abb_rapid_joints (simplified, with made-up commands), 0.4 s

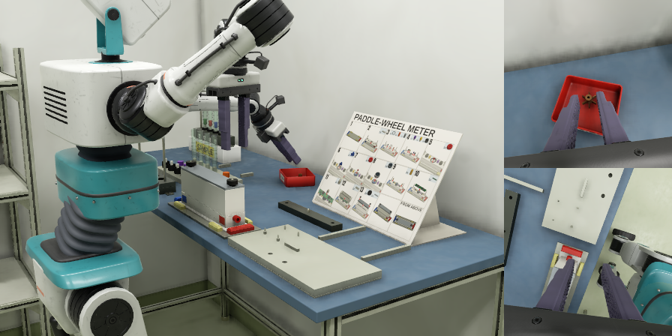R joints 143 44 -115 127 -52 81 153, 304 -162 253, 0 0 -100, -99 -16 0, 44. L joints 77 25 -80 60 55 -55 37, 758 198 85, 64 -4 -77, -6 -100 0, 28. Torso joints 385. Base. Camera -457 -1385 550, 54 81 -24, 83 -55 -1
T_ROB_R: MoveAbsJ [143.2,43.5,-114.7,127.3,-51.5,81.2,153.3], v10, fine, tool0;
T_ROB_R: g_MoveTo 43.6;
T_ROB_L: MoveAbsJ [77.1,25.4,-79.5,59.6,54.7,-54.7,37.4], v10, fine, tool0;
T_ROB_L: g_MoveTo 27.8;
Set_torso [385.2];
Set_base [0.0,0.0,0.0];

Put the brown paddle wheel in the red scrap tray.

T_ROB_L: MoveAbsJ [84.0,30.4,-75.8,71.4,61.9,-72.4,37.7], v300, fine, tool0;
T_ROB_L: g_MoveTo 49.8;
